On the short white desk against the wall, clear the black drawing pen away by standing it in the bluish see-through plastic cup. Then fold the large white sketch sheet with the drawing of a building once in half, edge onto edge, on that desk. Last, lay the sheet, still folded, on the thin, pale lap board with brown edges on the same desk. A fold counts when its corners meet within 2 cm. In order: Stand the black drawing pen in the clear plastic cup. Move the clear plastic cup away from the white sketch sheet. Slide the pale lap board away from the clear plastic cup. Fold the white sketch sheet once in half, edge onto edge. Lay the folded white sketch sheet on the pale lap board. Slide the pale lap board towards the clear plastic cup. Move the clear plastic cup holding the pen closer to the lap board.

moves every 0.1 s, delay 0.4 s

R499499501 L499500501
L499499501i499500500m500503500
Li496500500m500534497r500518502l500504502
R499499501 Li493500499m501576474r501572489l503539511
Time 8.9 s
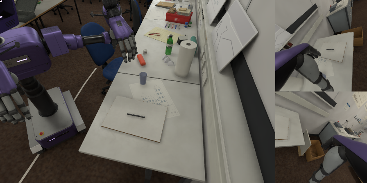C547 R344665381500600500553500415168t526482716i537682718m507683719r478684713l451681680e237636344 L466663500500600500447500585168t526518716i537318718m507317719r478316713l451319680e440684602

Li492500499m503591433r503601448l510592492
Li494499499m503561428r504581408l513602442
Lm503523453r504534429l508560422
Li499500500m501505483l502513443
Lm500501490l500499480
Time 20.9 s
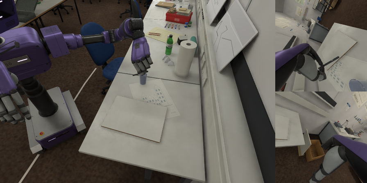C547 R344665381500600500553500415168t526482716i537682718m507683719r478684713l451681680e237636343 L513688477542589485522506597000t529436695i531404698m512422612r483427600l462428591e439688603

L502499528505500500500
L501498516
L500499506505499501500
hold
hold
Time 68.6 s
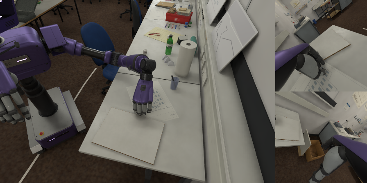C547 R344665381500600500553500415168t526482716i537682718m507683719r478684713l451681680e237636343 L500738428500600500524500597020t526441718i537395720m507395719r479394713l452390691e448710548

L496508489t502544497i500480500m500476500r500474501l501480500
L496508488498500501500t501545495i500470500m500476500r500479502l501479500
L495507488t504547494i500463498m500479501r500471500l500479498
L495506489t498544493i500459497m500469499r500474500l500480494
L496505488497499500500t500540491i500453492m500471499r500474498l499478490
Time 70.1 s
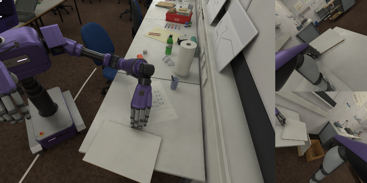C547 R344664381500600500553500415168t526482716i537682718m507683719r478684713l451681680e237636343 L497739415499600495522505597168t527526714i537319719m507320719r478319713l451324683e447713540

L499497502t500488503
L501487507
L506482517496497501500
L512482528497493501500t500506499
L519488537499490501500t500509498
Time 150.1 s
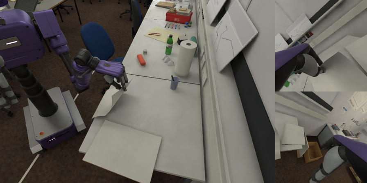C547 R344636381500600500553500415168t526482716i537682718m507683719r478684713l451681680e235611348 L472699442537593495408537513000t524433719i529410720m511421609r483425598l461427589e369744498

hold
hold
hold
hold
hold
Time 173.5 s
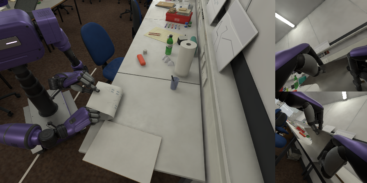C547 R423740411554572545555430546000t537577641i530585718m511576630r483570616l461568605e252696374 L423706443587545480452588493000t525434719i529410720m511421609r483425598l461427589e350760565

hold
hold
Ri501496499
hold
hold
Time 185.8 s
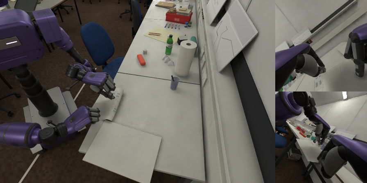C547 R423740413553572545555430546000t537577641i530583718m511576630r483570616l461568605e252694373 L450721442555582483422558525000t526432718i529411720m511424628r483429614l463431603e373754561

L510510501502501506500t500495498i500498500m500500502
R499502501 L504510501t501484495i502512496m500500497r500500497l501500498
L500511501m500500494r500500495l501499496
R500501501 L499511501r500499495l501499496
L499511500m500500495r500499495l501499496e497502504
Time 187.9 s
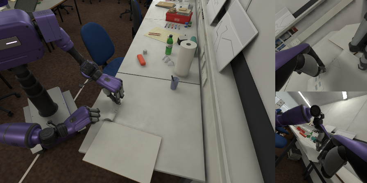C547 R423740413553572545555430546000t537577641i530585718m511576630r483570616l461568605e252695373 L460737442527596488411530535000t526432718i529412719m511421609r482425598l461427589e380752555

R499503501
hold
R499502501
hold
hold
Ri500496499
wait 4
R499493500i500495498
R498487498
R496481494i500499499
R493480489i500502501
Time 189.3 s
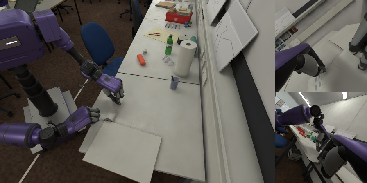C547 R423740413553572545555430546000t537577641i530585718m511576630r483570616l461568605e252695373 L460737442527596488411529535000t526432718i529412719m511421609r482425598l461427589e380752555

R487482482i499504502
R482486476i500501501e493493490
R479489472i500501500e491494490
R480490471i500501500e493496493
R482491477
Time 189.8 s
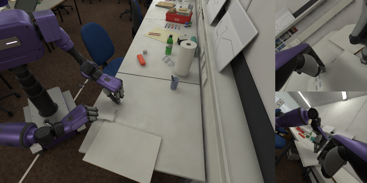C547 R420732408553572544555431547000t537577641i530583718m511576630r483570616l461568605e248691367 L460737442527596488411529535000t526432718i529412719m511421609r482425598l461427589e380752555

R486494484i500499500
R493497492
Ri500499500
hold
Ri500501500
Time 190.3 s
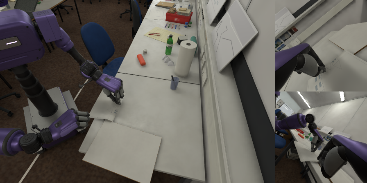C547 R410727395554572544555431546000t537577641i530584718m511576630r483570616l461568605e238689359 L460737442527596488411529535000t526432718i529412719m511421609r482425598l461427589e380752555

R499499501
hold
hold
hold
hold
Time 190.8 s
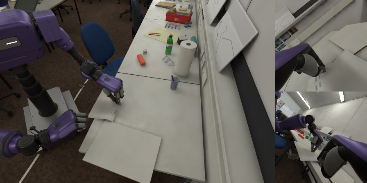C547 R410727394553572545555431546000t537577641i531581717m511576630r483570616l461568605e238688359 L460737442527596488411529535000t526432718i529412719m511421609r482425598l461427589e380752555

hold
hold
hold
hold
hold
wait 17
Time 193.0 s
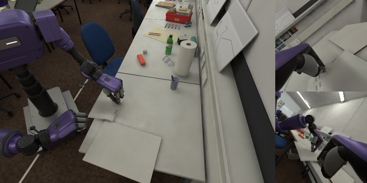C547 R410727394553572545555431546000t537577641i531581717m511576630r483570616l461568605e238688359 L460737442527596488411529535000t526432718i529412719m511421609r482425598l461427589e380752555

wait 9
L500495501t501489496i501509497m500500501r500500501l501500501
L500484501t501503499i499493501m500502508r499500505l502503504
L496471502500499497500t501518501i498473502m500503514r500506509l501502508
L490466503499498494500t501520500i497466502m500504515r500504514l501503508
L484474501497497489500t500522500m500500511
L480486499496495486500i499486498m500500504r500500507l500500503e486506507
L477493498496494484500m500499503l501500503
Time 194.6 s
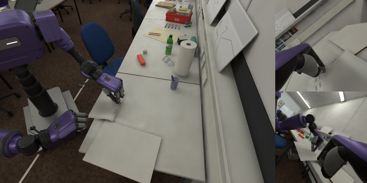C547 R410727394553572545555431546000t537577641i531581717m511576630r483570616l461568605e238688359 L460733442527595488411530535000t526435718i529411720m511423615r482426602l462429592e382751552

L476492498496495483500l501500503
L473493499495496483500l501500503
L470494500494496484500l500500503
L462498503494496485500l501501502e472509513
L454502505494496487500e470508515
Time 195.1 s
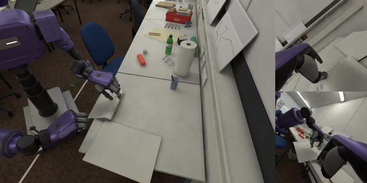C547 R410727394553572545555431546000t537577641i531581717m511576630r483570616l461568605e239688359 L453722442551585486419553525034t526460718i527376719m511424629r483430615l462431601e374754557

L449506508493497488500l501501501e467506517
L448507510493497490500e468505516
L447512511494498491500e470504515
L449517511495498492500e472503513
L456527511497498495500e477501513
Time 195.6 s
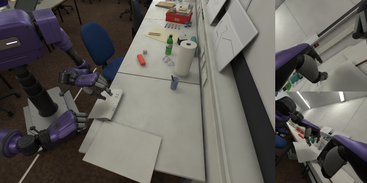C547 R410727394553572545555431546000t537577641i531581717m511576630r483570616l461568605e239688359 L437718443573566483435575512035t527460718i527376719m511424630r483430616l463431604e360758566

L467536510498498497500e483499512
L480541510499499499500e489498511
L488542509e493499509
L493535507e495500504
L494526506e495501499
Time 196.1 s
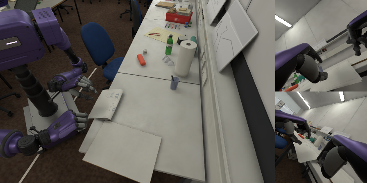C547 R410727394553572545555431546000t537577641i531581717m511576630r483570616l461568605e238688359 L408726449586547480452588498035t527460718i527376719m511424630r483430616l463432604e342758581

L497513503
hold
L500500501
hold
L499499501
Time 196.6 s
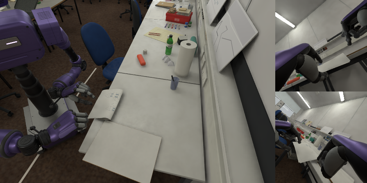C547 R410727394553572545555431546000t537577641i531581717m511576630r483570616l461568605e238688359 L403744452587545480453588497035t527460718i527376719m511424630r483430616l463432604e340757588

hold
hold
hold
hold
L503502500499500496500
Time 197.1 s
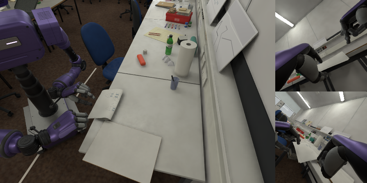C547 R410727394553572545555431546000t537577641i531581717m511576630r483570616l461568605e238688359 L403744452586547480452587497035t527460718i527376719m511424630r483430616l463432604e340757587

L507505498498500492500
L511506497498500492500
L513503497498500494500
L514501497499500497500
L515501497500500498500
L515500497500500498500
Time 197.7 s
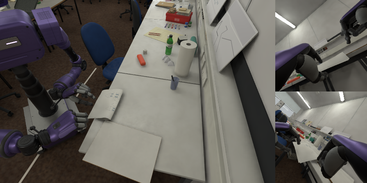C547 R410727394553572545555431546000t537577641i531581717m511576630r483570616l461568605e238688359 L404745452588542480456590496035t527460718i527376719m511424630r483430616l463432604e342757587

L512500497499500498500
L507499498
hold
hold
hold
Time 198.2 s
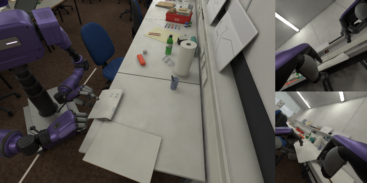C547 R410727394553572545555431546000t537577641i531581717m511576630r483570616l461568605e238688359 L413746450592533479465593494035t527460718i527376719m511424630r483430616l463432604e349757585

hold
hold
L499500501
hold
hold
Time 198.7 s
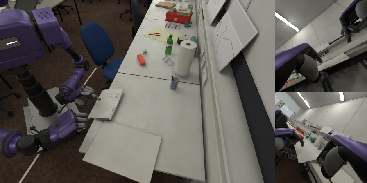C547 R410727394553572545555431546000t537577641i531581717m511576630r483570616l461568605e238688359 L414746449592533479465593493035t527460718i527376719m511424630r483430616l463432604e349757585

hold
L498497500500500499500t500493500i500504500
L498494500
L498494501t499493500i499504500
L498494501t499494500i499504500
L497495501500500500500t500495500i500505500
L498495501t500495500i500505500
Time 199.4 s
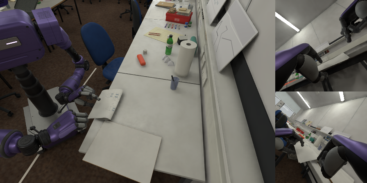C547 R410727394553572545555431546000t537577641i531581717m511576630r483570616l461568605e238688359 L414745449592532479466594494030t527456718i527377719m511424630r483430616l463432604e349757585

L499497501t500495500i500505500
Lt500495500i500505500
Lt500495500i500506500
Lt500495500i500506500
Lt500495500i500506500
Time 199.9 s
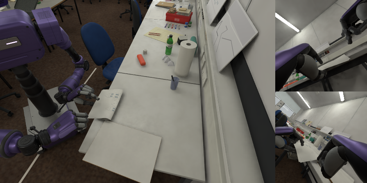C547 R410727394553572545555431546000t537577641i531581717m511576630r483570616l461568605e238688359 L413743449592533479466594494017t526447718i527384720m511424630r483430616l463432604e349757585

Lt500495500i500506500
Lt500495500i500506500
Lt500495500i501506500
Lt500495500i501506500
Lt500495500i501506500
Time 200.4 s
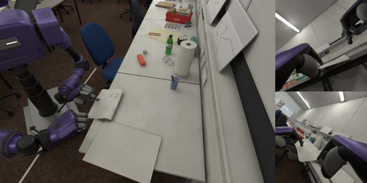C547 R410727394553572545555431546000t537577641i531581717m511576630r483570616l461568605e238688359 L413743449592532479466594494005t527439718i527393720m511424630r483430616l463432604e349757585

Lt499495500i500506500
Lt499495500i500506500
Lt500494499i501507499
Lt500493499i501508498
Lt500495498i501506498
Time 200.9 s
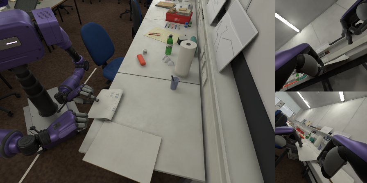C547 R410727394553572545555431546000t537577641i531581717m511576630r483570616l461568605e238688359 L413743449592532479466594494000t527431718i528402720m511424630r483430616l463432604e349757585

Lt501492497i502510497m500500497r500499497l500499498
Lt501488496i502514496m500501494r500500495l501499495
Lr500500495
Lm500500494r500500495l501499496
Lm500500494r500499495l501499496
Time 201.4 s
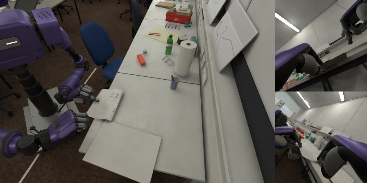C547 R410727394553572545555431546000t537577641i531581717m511576630r483570616l461568605e238688359 L413743449592532479466594494000t526430719i528404721m511424630r483430616l463432604e349757585

Lm500500494r500499495l501499496
Lm500500495r500499495l500499496
Lm500500495r499499495l500499496
R495497498 L500494500501500501500m500500495r499499495l500499496
R487495492 L502484498501500503500m500499496r499499496l500499496
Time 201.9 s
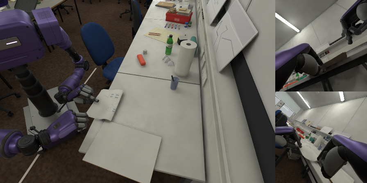C547 R410727394553572545555431546000t537577641i531581717m511576630r483570616l461568605e238688359 L413743449592532479466594494000t526431719i528406721m511424620r483429607l463430597e349757585

R477492483e488499493 L504474496501500505500m500498497r500498497l500499497
R468491474e480498488 L506468494501500506500m500498498r500497498l500499498e503504482
R463489469e477498487 L508465493501500506500m500498498e504504478
R461488468 L509462494501500507500r499497499e503505474
R462487467e480507495 L509459493501500507500r499498499e502506469
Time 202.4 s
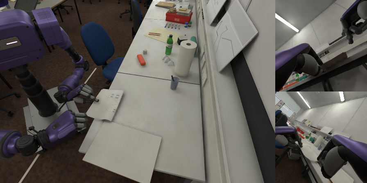C547 R407726392553572544555431547000t537577641i531581717m511576630r483570616l461568605e233688355 L414739448591535480463593495000t526431719i528406721m511424612r482428600l462428590e348757583

R462487467 L510456491501501507500e503507461
R462489467 L513455489500500507500e504507452
R462487466 L514453488500500507500e506505443
R461487468 L514453487501501506500e509502438
R462487470e487502497 L515454487501501506500e512499435
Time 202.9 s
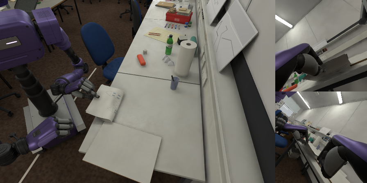C547 R389720377554572543555430546000t537577641i531581717m511576630r483570616l461568605e217688348 L418723445586548481451587498000t526431719i528406721m511421610r482425598l461427589e348759575

R467488474e493507501 L518457483501503506500e518493437
R474491481 L520460478502508505500e526488445
R484494489i499503501 L520468472502512504500e542484465
R493498496 L520480468502516502500e549484487
L519488465501518500500e544486502
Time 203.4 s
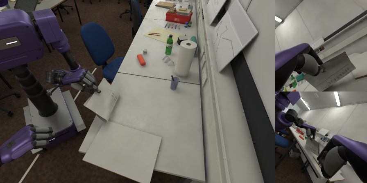C547 R367713358554572543555430546000t537577641i531581717m511576630r483570616l461568605e198688343 L427699437575564483435576502000t526431719i528405721m511421610r482425598l461427589e352760538

L517492463501518500500e537489506
R500498501 L516492463501518500500e536487507
L517492465501519500500e537485510
L519492466500519500500e537484511
L520493465500519501500e536482510
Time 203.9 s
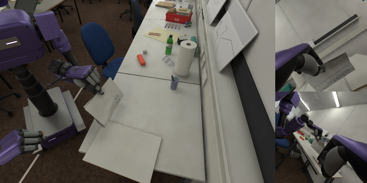C547 R362712353553572545555430546000t537577641i530582717m511576630r483570616l461568605e196687342 L437688419563572471432569526000t526431719i528405721m511421610r482425598l461427589e373752526

L520494464500519501500e536480508
L520492465500519501500
L519492465499519501500
L518493464498519502500
L517495464498519502500
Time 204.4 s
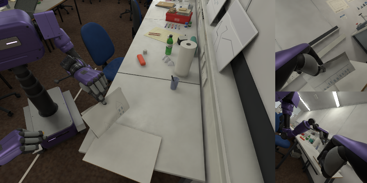C547 R362712353553572545555431546000t537577641i530582717m511576630r483570616l461568605e196687342 L446686398548577458443564552000t526431719i528405721m511421610r482425598l461427589e395741527

L517496465498518502500
L518497465498518502500
L518497464497519502500
L518498463496518502500
L517499464496517503500
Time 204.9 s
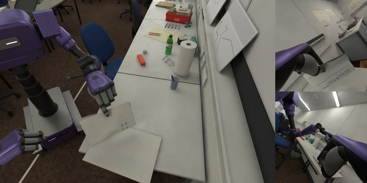C547 R362711353553572545555431546000t537577641i530582717m511576630r483570616l461568605e196687342 L454684377528582450463558573000t526431719i528405721m511421610r482425598l461427589e415725527

L516499464497517503500
L516499464497517502500
L516500466497515502500
L514501469497512502500
L512501472497510502500
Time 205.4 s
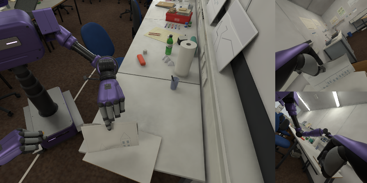C547 R362711353553572545555431546000t537577641i530582717m511576630r483570616l461568605e196687342 L461684356505585447490553584000t526431719i528405721m511421610r482425598l461427589e427705517

L510501475498509501500
L508501478499507500500
L504500487499503499500
L500499496
hold
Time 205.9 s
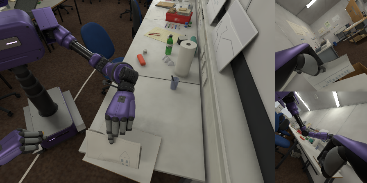C547 R362712353553572545555431546000t537577641i530582717m511576630r483570616l461568605e196687342 L467685338485584449513553584000t526431719i528405721m511421610r482425598l461427589e428687494

hold
hold
hold
L501498502
hold
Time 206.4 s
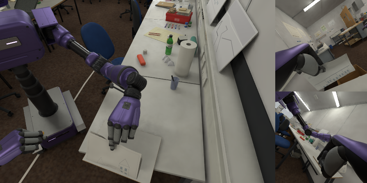C547 R362711353553572545555431546000t537577641i530582717m511576630r483570616l461568605e196687342 L469685333482584449518554582000t526431719i528405721m511421610r482425598l461427589e427682489

L500498502
hold
hold
hold
hold
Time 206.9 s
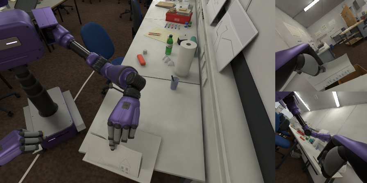C547 R362711353553572545555431546000t537577641i530582717m511576630r483570616l461568605e196687342 L469685333482584449518554582000t526431719i528405721m511421610r482425598l461427589e427683489

hold
hold
hold
hold
hold
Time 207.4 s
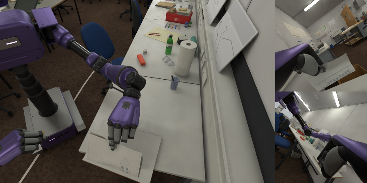C547 R362711353553572545555431546000t537577641i530582717m511576630r483570616l461568605e196687342 L469685333482584449518554582000t526431719i528405721m511421610r482425598l461427589e427683489

hold
hold
L502504507499501500500
L505511513498501500500
L507517517497502500500
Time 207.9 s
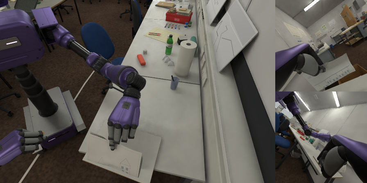C547 R362711353553572545555431546000t537577641i530582717m511576630r483570616l461568605e196687342 L469685333482584449518554582000t526431719i528405721m511421610r482425598l461427589e427683489

L506519518496502500500
L505518517496502501500
L504519516497502501500
L506519516498502501500
L506519516498501502500
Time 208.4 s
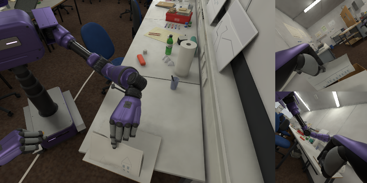C547 R362712353553572545555431546000t537577641i530582717m511576630r483570616l461568605e196687342 L471690338482582446520557580000t526431719i528405721m511421610r482425598l461427589e427689495

L506519515498501502500
L506520515498501502500
L506519515498500502500
L505519516498500502500
L504518516498500501500
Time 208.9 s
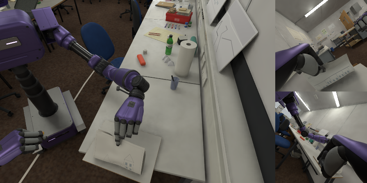C547 R362712353553572545555431546000t537577641i530582717m511576630r483570616l461568605e196687342 L474699345481579442521561576000t526431719i528405721m511421610r482425598l461427589e426696500

L504518516498501501500
L503518516499501501500
L503517515499501501500
L503517515499500501500
L504516514499500501500
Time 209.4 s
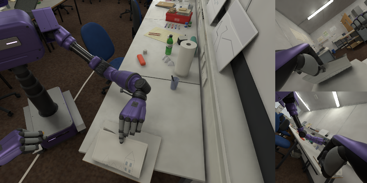C547 R362711353553572545555431546000t537577641i530582717m511576630r483570616l461568605e196687342 L477709353479575437519566573000t526431719i528405721m511421610r482425598l461427589e424704507

L504517515499501501500
L504515515499501501500
L503515514499500501500
L503514512499500501500
L503513511
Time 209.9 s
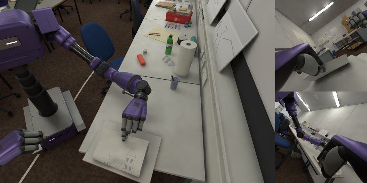C547 R362711353553572545555431546000t537577641i530582717m511576630r483570616l461568605e196687342 L479720362478572434519569570000t526431719i528405721m511421610r482425598l461427589e422711513

L502512510500501501500
L502510510
L502510509500500500500
L502510508
L501509507500500500500
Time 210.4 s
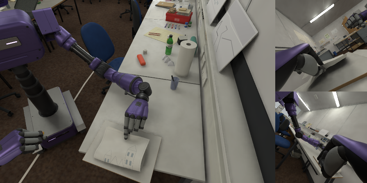C547 R362712353553572545555431546000t537577641i530582717m511576630r483570616l461568605e196687342 L481728368477570433518571568000t526431719i528405721m511421610r482425598l461427589e420715516

L500504504
L499500502
hold
hold
hold
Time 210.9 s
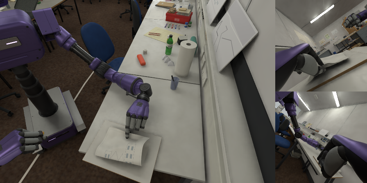C547 R362712353553572545555431546000t537577641i530582717m511576630r483570616l461568605e196687342 L483733372477569432518572567000t526431719i528405721m511421610r482425598l461427589e419717518

hold
hold
L499498501
hold
hold
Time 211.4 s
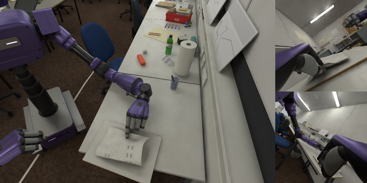C547 R362712353553572545555431546000t537577641i530582717m511576630r483570616l461568605e196687342 L483733372477569432518572567000t526431719i528405721m511421610r482425598l461427589e419717518

L499499501
hold
L499498501t501489496i502511496m500501501r500500501l501501501
L500495503t501498498i500501499m500501503r500501503l501500505
L502495507t500508499i498488501m500501510r500502509l502503511
